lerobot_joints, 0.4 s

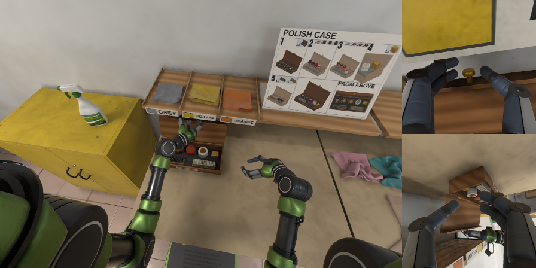R joints 11 -20 134 23 -60 -147, 452 -156 957, 34 63 -70, -88 47 0, 33, tips 0 -26 146, 12 25 147, -12 25 147. L joints -3 -6 115 51 -48 33, 640 135 1038, 100 0 -9, -2 -97 -24, 35, tips 0 27 146, 12 -25 147, -12 -25 147. Torso joints 634. Base. Camera 105 10 1631, 59 9 -80, 14 -99 0
{"right_j1.pos": 10.6, "right_j2.pos": -20.0, "right_j3.pos": 133.5, "right_j4.pos": 22.6, "right_j5.pos": -59.9, "right_j6.pos": -146.7, "right_grip.pos": 26, "right_thumb_x.pos": 0.0, "right_thumb_y.pos": -25.6, "right_thumb_z.pos": 145.7, "right_index_x.pos": 11.5, "right_index_y.pos": 24.8, "right_index_z.pos": 146.9, "right_middle_x.pos": -11.5, "right_middle_y.pos": 24.9, "right_middle_z.pos": 146.6, "left_j1.pos": -3.0, "left_j2.pos": -5.5, "left_j3.pos": 114.6, "left_j4.pos": 51.4, "left_j5.pos": -48.1, "left_j6.pos": 33.1, "left_grip.pos": 27, "left_thumb_x.pos": 0.0, "left_thumb_y.pos": 26.5, "left_thumb_z.pos": 145.5, "left_index_x.pos": 11.5, "left_index_y.pos": -25.0, "left_index_z.pos": 146.8, "left_middle_x.pos": -11.5, "left_middle_y.pos": -25.5, "left_middle_z.pos": 146.8, "t1.pos": 633.8, "forward.pos": 0.0, "left.pos": 0.0, "turn_left.pos": 0.0}

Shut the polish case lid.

{"right_j1.pos": 10.6, "right_j2.pos": -20.0, "right_j3.pos": 133.5, "right_j4.pos": 22.6, "right_j5.pos": -59.9, "right_j6.pos": -146.7, "right_grip.pos": 27, "right_thumb_x.pos": 0.0, "right_thumb_y.pos": -25.8, "right_thumb_z.pos": 145.7, "right_index_x.pos": 11.5, "right_index_y.pos": 24.6, "right_index_z.pos": 146.9, "right_middle_x.pos": -11.5, "right_middle_y.pos": 25.0, "right_middle_z.pos": 146.5, "left_j1.pos": -3.0, "left_j2.pos": -5.3, "left_j3.pos": 114.4, "left_j4.pos": 51.4, "left_j5.pos": -48.1, "left_j6.pos": 33.1, "left_grip.pos": 16, "left_thumb_x.pos": 0.0, "left_thumb_y.pos": 21.1, "left_thumb_z.pos": 145.5, "left_index_x.pos": 11.5, "left_index_y.pos": -19.5, "left_index_z.pos": 146.8, "left_middle_x.pos": -11.5, "left_middle_y.pos": -20.0, "left_middle_z.pos": 146.8, "t1.pos": 633.8, "forward.pos": -0.1, "left.pos": 0.0, "turn_left.pos": 0.0}
